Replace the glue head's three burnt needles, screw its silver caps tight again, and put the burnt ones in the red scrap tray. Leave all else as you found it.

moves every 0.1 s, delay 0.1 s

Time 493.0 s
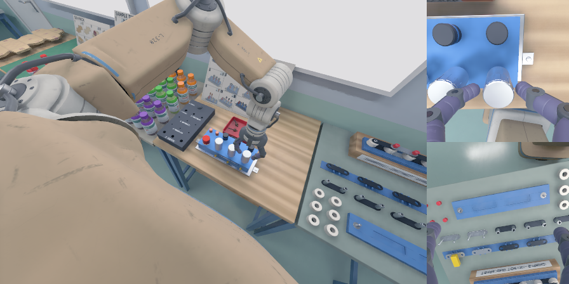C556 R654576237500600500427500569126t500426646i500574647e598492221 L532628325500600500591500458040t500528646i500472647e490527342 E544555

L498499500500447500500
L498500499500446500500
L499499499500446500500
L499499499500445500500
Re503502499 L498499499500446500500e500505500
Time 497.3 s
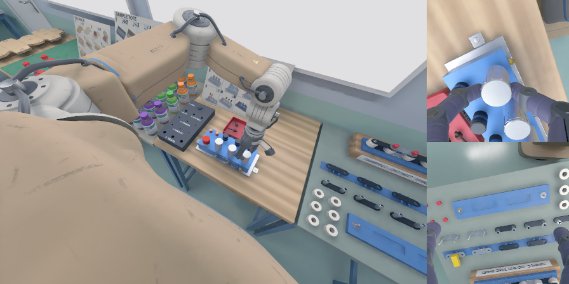C556 R654577237500600500427500569126t500426646i500574647e598492221 L531628324500600500419500441025t500520645i500478646e487537344 E544555

L498498499500519500500
L498498499500525500500
L498498500500528500500
L498498500500532500500
L498498499500534500500
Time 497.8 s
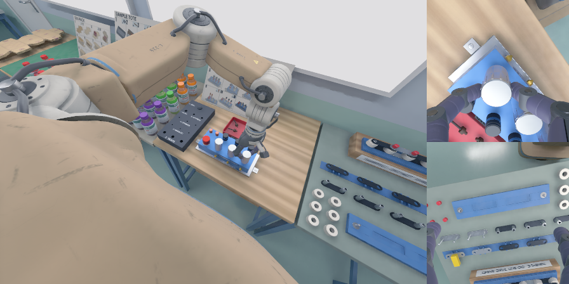C556 R654577237500600500427500569126t500426646i500574647e598492221 L531628324500600500405500469025t500520645i500478646e487536344 E544555

L498497499500537500500e503491498
L498497499500539500500e504489497
L498498499500542500500
L498498499500543500500
L498498499500545500500
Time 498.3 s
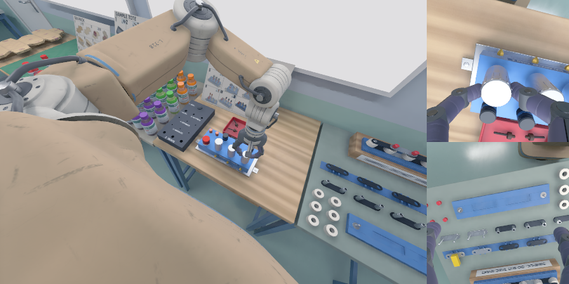C556 R654577237500600500427500569126t500426646i500574647e598492221 L531629324500600500406500534025t500519645i500478646e488532343 E544555

L498498499500547500500
L498498499500550501500
L497498499500551501500e505489495
L497498499500552500500e505488495
L497498499500553500500
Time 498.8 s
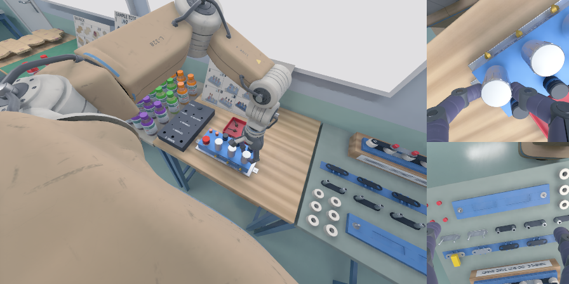C556 R654577237500600500427500569126t500426646i500574647e597492221 L531628324500600500463500593025t500520645i500478646e490528342 E544555

L497498499500553500500
L497498499500554500500
L497498499500555500500
L497498500501555500500e503496497
L497498500501556500500e502498498
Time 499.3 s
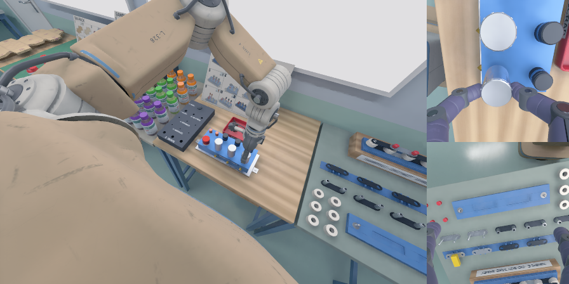C556 R654577237500600500427500569126t500426646i500574647e597492221 L532629324500600500553500585025t500520645i500478646e491524340 E544555

L497498500500555500500e501502500
L497498500500555500500e501499499
L497498500500554500500e500501500
L497498500501553500500e501500499
L497498501500551500500e500501500
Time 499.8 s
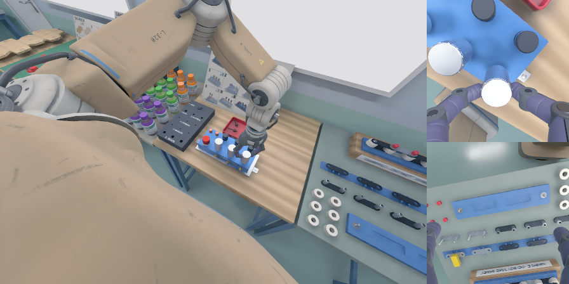C556 R654577237500600500427500569126t500426646i500574647e597492221 L532628324500600500600500504025t500520645i500478646e492523339 E544555

L497498501500549500500
L498498501500548500500e501500500
L498498501500547500500e500504501
L498498501500545499500
L498498501500542499500
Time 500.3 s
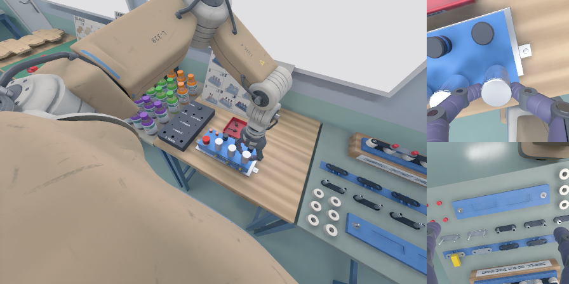C556 R654577237500600500427500569126t500426646i500574647e598492222 L532629324499600500567500426025t500520645i500478646e492524339 E544555

L499498501500540500500e501502500
L499498500500539500500
L498498500500536499500
L498498500500533499500
L499498500500530500500
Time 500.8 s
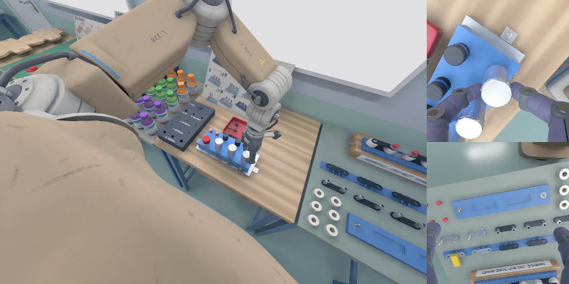C556 R654577237500600500427500569126t500426646i500574647e598492221 L532629324500600500504500400025t500520645i500478646e493523339 E544555

L499498500500528500500
L499498501500524500500
L499498500500515500500
hold
hold
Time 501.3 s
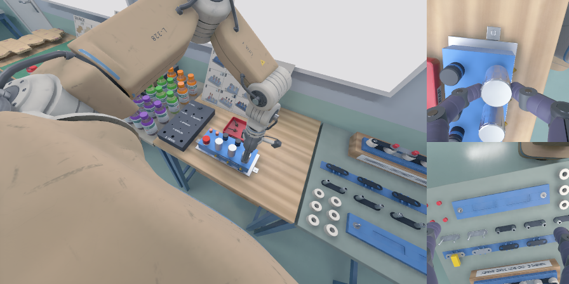C556 R654577237500600500427500569126t500426646i500574647e598492221 L532629324500600500461500408025t500520645i500478646e494521338 E544555

Lt500473487i500540478
Lt500490497i500515496
Lt500501500i500499500
L499498500t500503500i500497500
Lt500504500i500496500
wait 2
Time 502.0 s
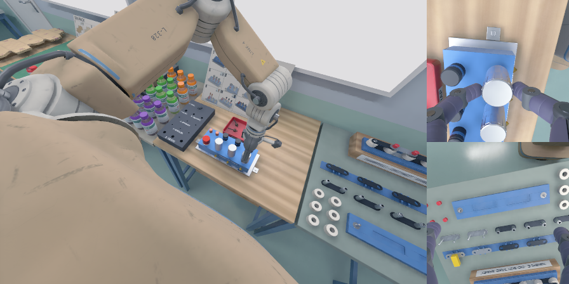C556 R654577237500600500427500569126t500426646i500574647e598492221 L532628324500600500460500408033t500524646i500475646e494520338 E544555

Lt500502500
Lt500502500i500499500
Lt500502500
L498499500500499500500
L498499500500491500500t500501500
L499498500500482499500
L499498500500475499500
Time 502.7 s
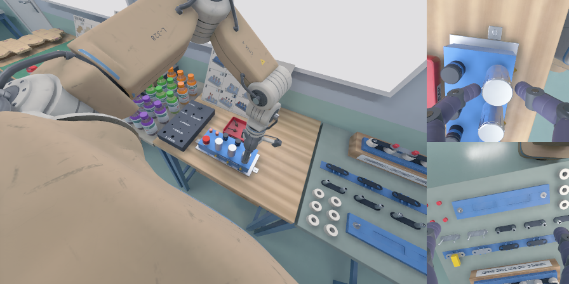C556 R654577237500600500427500569126t500426646i500574647e598492221 L532628324500600500468500405039t500528646i500473646e493521338 E544555

L499499499500472500500
L498499499500468500500
L498499499500466500500
L498499500500464500500
L499499500500462500500
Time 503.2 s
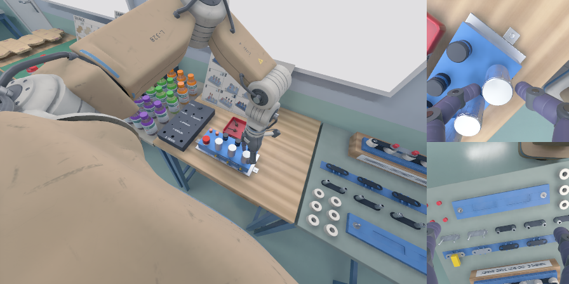C556 R654577237500600500427500569126t500426646i500574647e598492221 L532628324500600500522500402039t500528646i500473646e492524340 E544555

L499499500500459500500
L499499500500457500500
L499499499500455500500
L499499499500453500500e500507501
L499498500500452500500e499506501
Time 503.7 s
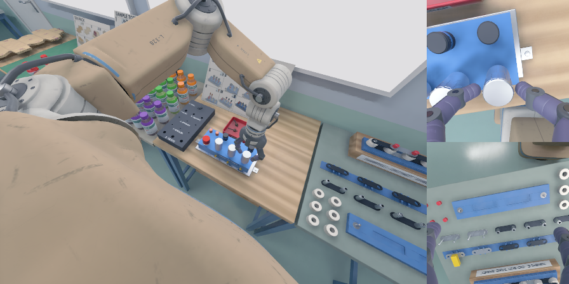C556 R654577237500600500427500569126t500426646i500574647e598492221 L532628324500600500583500444039t500528646i500473646e490528342 E544555

L498498500500449500500e498508502
L498499500500448500500e498510502
L499499500501447500500
L498500499500447500500
L499499499500446500500
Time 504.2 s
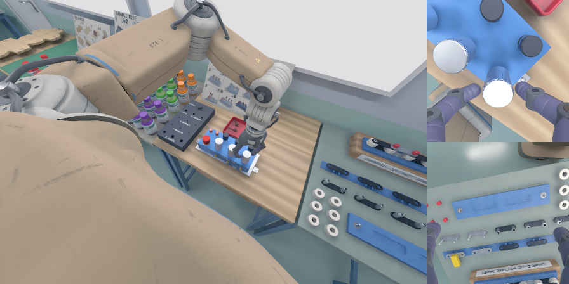C556 R654576237500600500427500569126t500426646i500574647e598492221 L532628324500600500595500531039t500528646i500473646e489531343 E544555

L498499500500445500500e499507501
Re503502499 L498499500500445500500e502500499
L498499499500444500500e501501500
L499499499500445500500e502500499
L499499500500446500500e502500500
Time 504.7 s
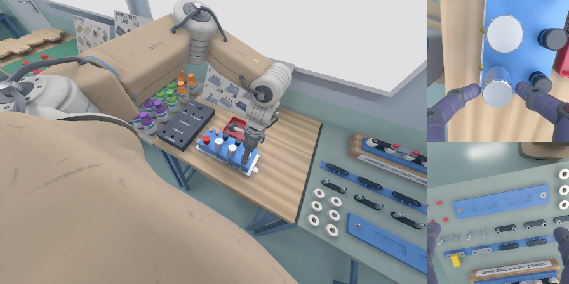C556 R654576237500600500427500569126t500426646i500574647e598492221 L531628324500600500529500596039t500528646i500473646e488534344 E544555

L499498500500446500500e502500500
L498499499500447500500e501500499
L497499499500448500500e500502500
L498498499500450500500e501500500
L499498499500452500500e502499500
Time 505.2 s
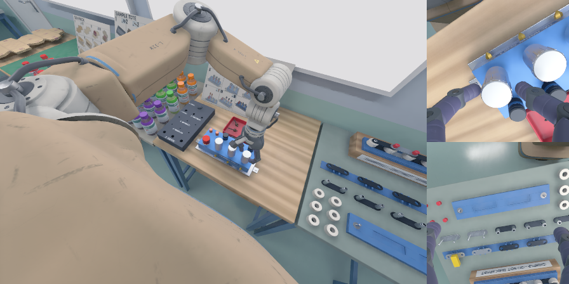C556 R654576237500600500427500569126t500426646i500574647e598492221 L531628324500600500433500575039t500528646i500473646e488534344 E544555

Re504503500 L499499499500454500500e501501499
Re502503500 L498499499500454500500e500503500
L498499500500456500500e501498500
L498499499500460500500e501499500
L499499499500463499500e500503501
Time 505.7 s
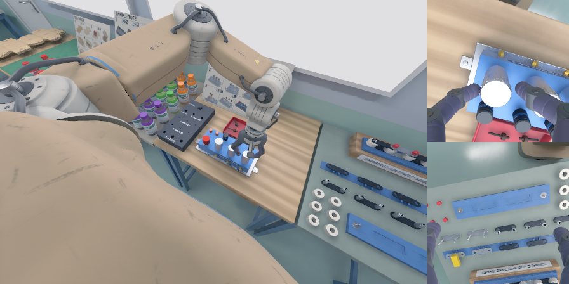C556 R654576237500600500427500569126t500426646i500574647e598492221 L531628324499600500401499514039t500528646i500473646e488534343 E544555

L499499499500464499500
L500498500500467500500
L498500500500470500500
L499499499500473500500
L498499499500476500500
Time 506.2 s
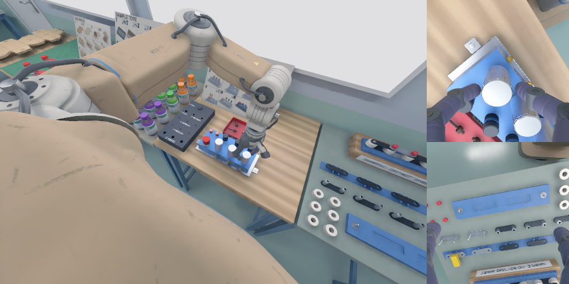C556 R654578237500600500427500569126t500426646i500574647e598493222 L531629324500600500410500456039t500528646i500473646e488537344 E544555

L499498499500485500500
hold
hold
hold
Lt500496500i500505500
hold
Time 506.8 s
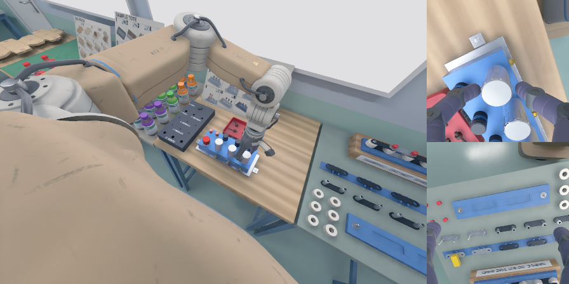C556 R654577237500600500427500569126t500426646i500574647e598493222 L532629324500600500420500441039t500528646i500473646e487539344 E544555

Lt500496500
Lt500496500i500499500
Lt500496500i500499500
Lt500501500i500502499
Lt500487495i500523492
Lt500473488i500541480
Lt500465481i500550468
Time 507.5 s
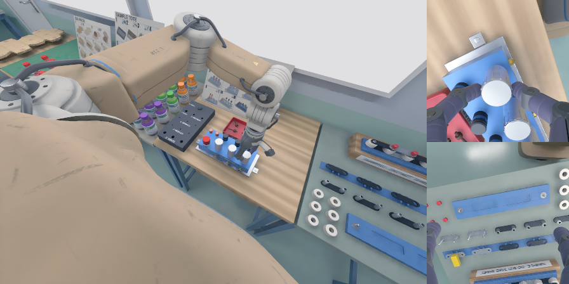C556 R654577237500600500427500569126t500426646i500574647e598493222 L532629324500600500419500441028t500521645i500477646e487539344 E544555

L498499499
Lt500465480i500549468
Lt500466481
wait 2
L498498500500509500500
L498498500500519500500
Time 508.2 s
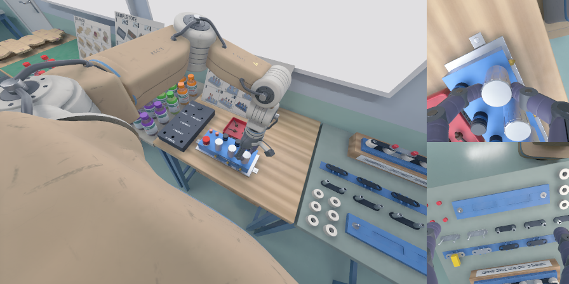C556 R654577237500600500427500569126t500426646i500574647e598493221 L532629324500600500419500441026t500520645i500478646e487539344 E544555

L498498500500526500500e502494499
L498498500500528500500e503492499
L498498500500531500500e503493499
L498498500500534500500e502494500
L498498500500537500500e502494499
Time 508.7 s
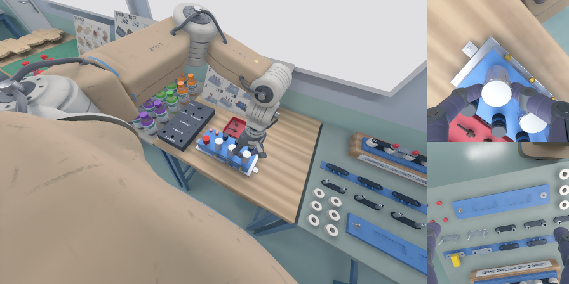C556 R654577237500600500427500569126t500426646i500574647e598492221 L531628324500600500402500480025t500520645i500478646e488535344 E544555

L498498500500539500500e503492498
L498498500500542500500
L498498500500543500500
L498498500500545500500
L498498500500547500500
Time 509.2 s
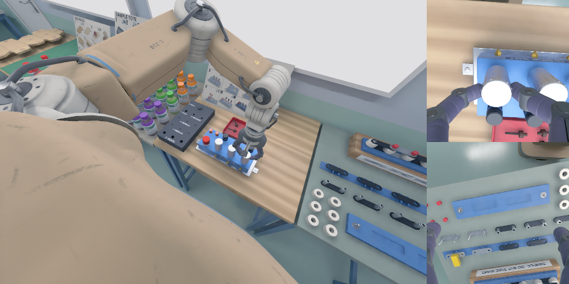C556 R654577237500600500427500569126t500426646i500574647e598492221 L531629324500600500416500555025t500520645i500478646e489532343 E544555

L498498500500549500500
L498498500500550500500e505490495
L498498499500552500500e506489494
L498498499500553500500e506490494
L498498499500555500500e506491495
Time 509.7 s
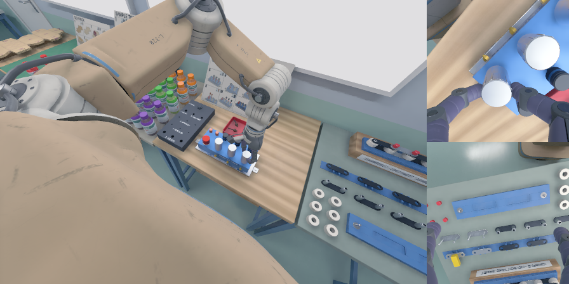C556 R654576237500600500427500569126t500426646i500574647e598492221 L531628324500600500479500598025t500520645i500478646e490527342 E544555

L498499500500554500500e506491494
L498499500500556500500e505493495
L498499500501555500500e502499498
L498499500500555500500
L498499500500555500500e501501500
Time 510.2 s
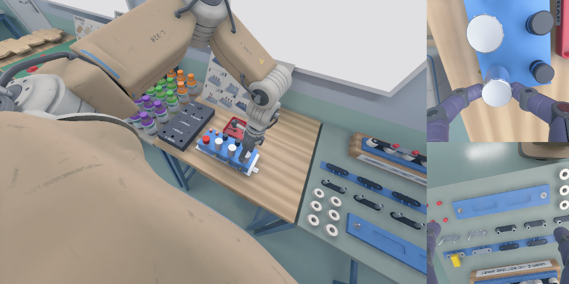C556 R654576237500600500427500569126t500426646i500574647e598492221 L532629325500600500569500572025t500520645i500478646e492524340 E544555

L498499500500553500500e501500500
L497499500500554499500e499503501
L497499500500552499500e500501500
L497499500500551500500e500502500
L498499500500551500500e502501499
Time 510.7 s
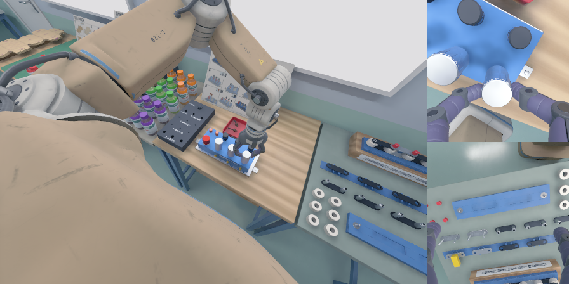C556 R654577237500600500427500569126t500426646i500574647e598492221 L532629324500600500599500487025t500520645i500478646e492523340 E544555

L497499500500548500500e501500499
L498499500500546500500e500502501
L497498500500545500500e500501500
L498499500500542500500e500501500
L498499500500541499500e499502501
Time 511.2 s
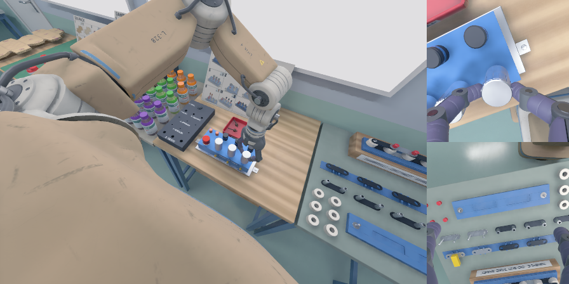C556 R654577237500600500427500569126t500426646i500574647e598492221 L532629324500600500555500417025t500520645i500478646e492524339 E544555

L498499500500539499500e500501500
L498499500500535500500
L498499500500532500500
L498499500500531500500
L498499500500528500500
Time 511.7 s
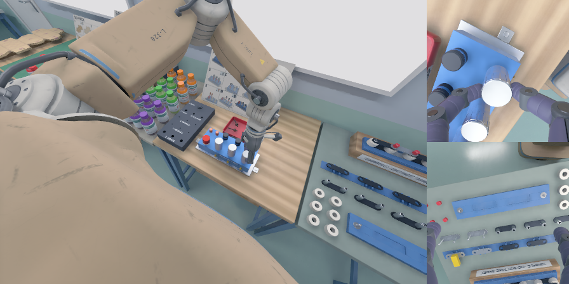C556 R654576237500600500427500569126t500426646i500574647e598492221 L532628324500600500492500400025t500520645i500478646e493522339 E544555

L498499500500524500500
L498499500500515500500
hold
hold
Lt500474487i500540478
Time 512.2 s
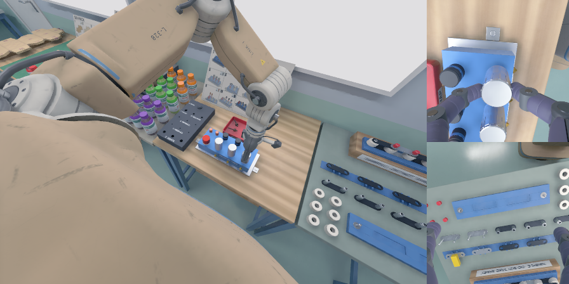C556 R654576237500600500427500569126t500426646i500574647e598492221 L532628324500600500460500408025t500520645i500478646e493520338 E544555

L498498500t500491497i500515495
Lt500501500i500499500
L498498500t500503500i500497500
Lt500503500i500497500
Li500498500
hold
Lt500502500i500499500
Lt500503500i500499500
Lt500503501
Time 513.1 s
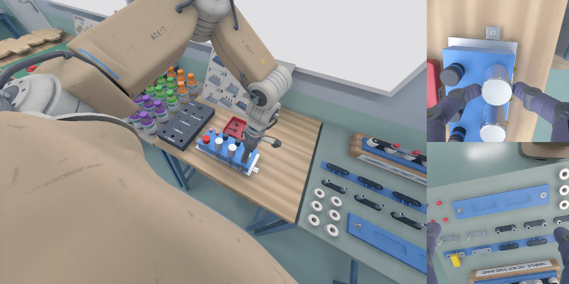C556 R654576237500600500427500569126t500426646i500574647e598492221 L532628324500600500460500408035t500526645i500474646e493520338 E544555

L499499500500498500500i500499501
L499499500500489500500
L499499500500478500500i500499500
L499499500500469499500
L499498500500463499500
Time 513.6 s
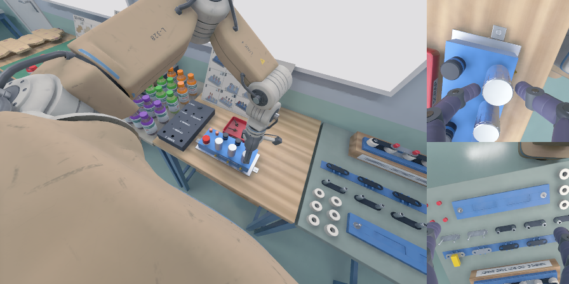C556 R654576237500600500427500569126t500426646i500574647e598492221 L532628324500600500480500402039t500528646i500472647e493521338 E544555

L499498500500457500500
L499499500500454500500
L499499499500449500500
L499499500500448500500
L498499500500447500500e498508503
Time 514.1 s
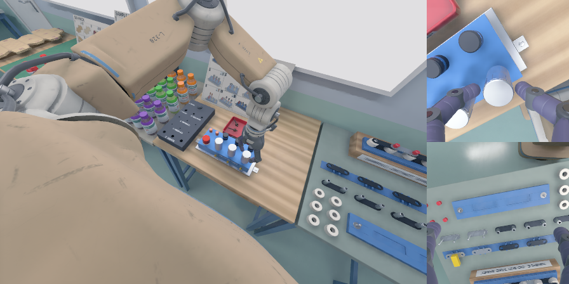C556 R654576237500600500427500569126t500426646i500574647e598492221 L532628324500600500564500423039t500528646i500472646e490527341 E544555

L498499500500447500500
L499499500500447500500
L498500499500450500500
L498500499500455500500
L498499500500459500500
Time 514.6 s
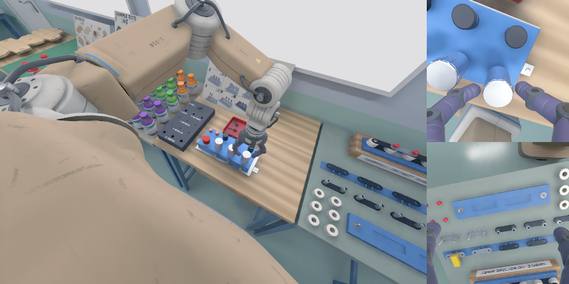C556 R654576237500600500427500569126t500426646i500574647e598492221 L532628325500600500600500494039t500528646i500472646e489530343 E544555

L499498500501465500500
L499498499500471500500
L498499499500483500500
hold
hold
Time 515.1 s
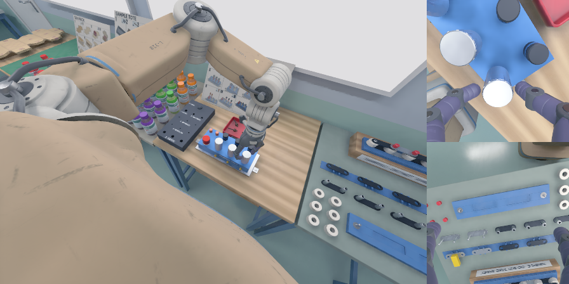C556 R654576237500600500427500569126t500426646i500574647e598492221 L532628325500600500591500541039t500528646i500472646e488534344 E544555

hold
L499499500500500500500t500495500i500504500
hold
Lt500495500i500504500
Lt500495500i500504500
Lt500499500i500504500
Lt500494498i500508498
Lt500479491i500529488
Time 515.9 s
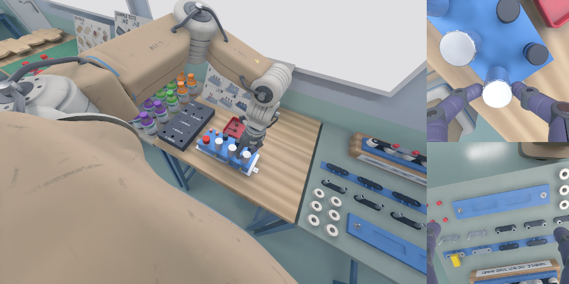C556 R654576237500600500427500569126t500426646i500574647e598492221 L532628325500600500591500541028t500522646i500478646e488534343 E544555

Lt500467483i500544474
Lt500464479i500548468
Lt500464479i500549467
Lt500464480i500548468
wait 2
L498498499500507500500
L498498499500515500500
L498498499500521500500
L498498499500525500500
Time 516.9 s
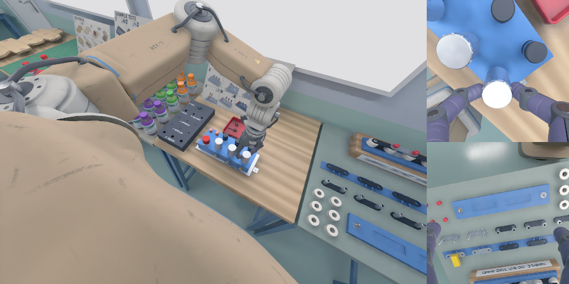C556 R654576237500600500427500569126t500426646i500574647e598492221 L532629325500600500595500532025t500520645i500479646e488533343 E544555

L498498499500528499500e503492497
L498498499500531499500
L498498499500534500500
L498498499500536500500
L498498499500538500500
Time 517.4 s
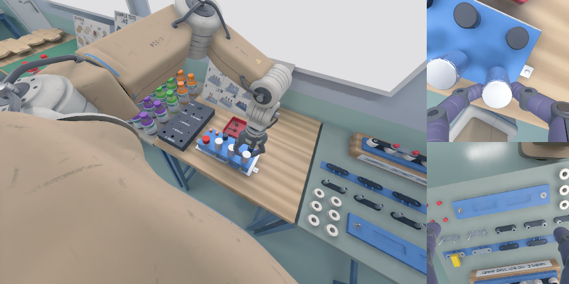C556 R654576237500600500427500569126t500426646i500574647e598492221 L532629325500600500599500484025t500520645i500479646e489530342 E544555

L498498499500538500500
L497498499500538500500
L497498499500539500500
L497498499500539500500
L497498499500537500500
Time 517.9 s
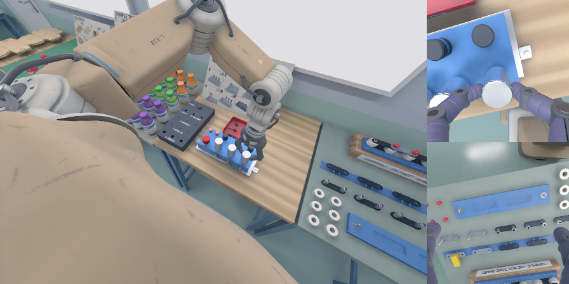C556 R654576237500600500427500569126t500426646i500574647e597492221 L532629324500600500568500426025t500520645i500479646e491527341 E544555

L497498499500535500500
L497497499499534500500
L497498500499531500500
L497498500500528500500e504493496
L497498500500525500500
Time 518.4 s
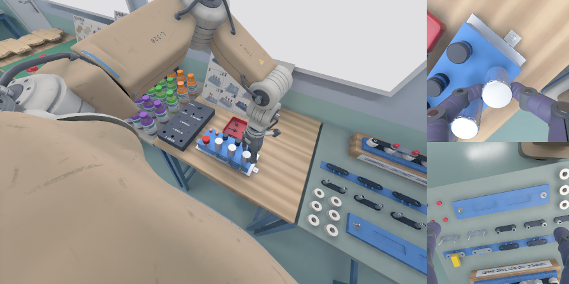C556 R654576237500600500427500569126t500426646i500574647e597492221 L532629324500600500511500401025t500520645i500478646e492524339 E544555

L498498500500521500500
L498498500500514500500
L501498500500507499500
hold
hold
